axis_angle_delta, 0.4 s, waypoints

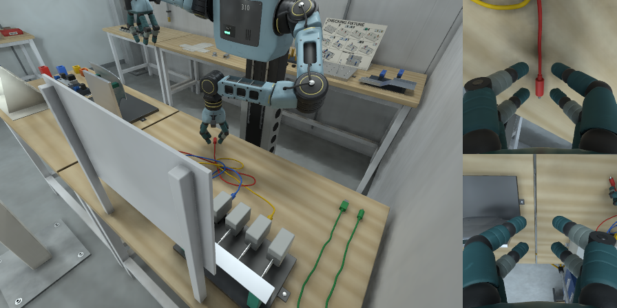R 397 -200 1148, 0 0 -100, -8 100 0, 29, tips 19 -23 131, 19 22 131, -19 23 131, -19 -23 131. L 362 101 840, 0 0 -100, 68 -73 0, 25, tips 18 21 131, 19 -21 131, -19 -21 131, -19 21 131. Base. Camera 872 618 1360, -59 -50 -64, -66 75 2

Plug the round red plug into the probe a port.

right position: 0.0 0.0 0.0; rotation: -1.00 0.06 0.02 0.1; gripper: 2.9; index: 0.0 0.1 0.0; middle: 0.0 0.0 0.0; ring: 0.0 0.0 0.0
left position: -0.1 -0.1 -2.8; rotation: 0.01 -0.10 -0.99 0.5; gripper: 2.5; thumb: 0.0 0.0 0.0; index: 0.0 0.0 0.0; middle: 0.0 -0.1 0.0; ring: 0.0 0.1 0.0
base: 0.0 0.0 0.0
